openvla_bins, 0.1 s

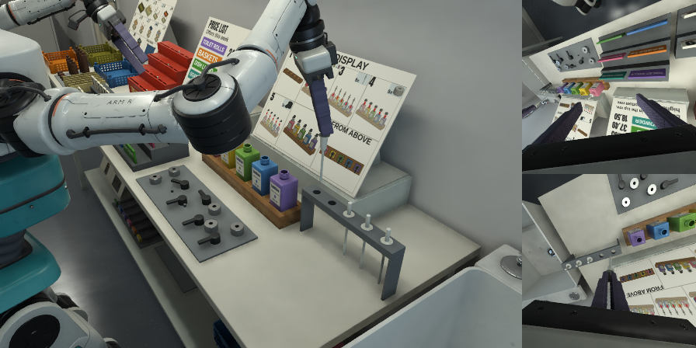R 127 -93 829, 27 81 52, -10 -51 85, 7. L -355 -326 1245, 60 78 21, -32 0 95, 128. Base. Camera 1445, 0 -86 -51

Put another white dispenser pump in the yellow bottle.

119 122 138 128 128 128 0 128 128 128 128 128 128 255 128 128 128
